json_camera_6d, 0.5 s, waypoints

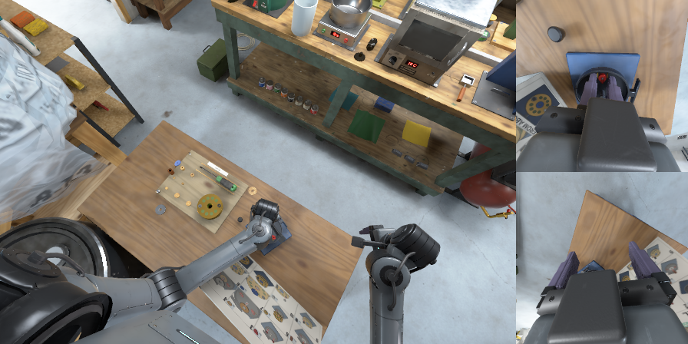R 331 233 675, 0 38 93, 5 93 -38, 94. L 25 203 901, 0 38 93, 91 -38 16, 21. Base. Camera 965, 0 -38 -93
{"right": {"position": [0.331, 0.233, 0.675], "rotation": [0.999, -0.043, 0.018, 0.046, 0.925, -0.377], "gripper": 0.094}, "left": {"position": [0.025, 0.203, 0.901], "rotation": [-0.410, -0.844, 0.346, 0.912, -0.379, 0.157], "gripper": 0.021}, "base": [0.000, 0.000, 0.000]}

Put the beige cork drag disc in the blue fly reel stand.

{"right": {"position": [0.330, 0.233, 0.675], "rotation": [0.999, -0.043, 0.018, 0.046, 0.925, -0.377], "gripper": 0.094}, "left": {"position": [0.025, 0.198, 0.891], "rotation": [-0.418, -0.841, 0.344, 0.908, -0.386, 0.160], "gripper": 0.021}, "base": [0.000, 0.000, 0.000]}
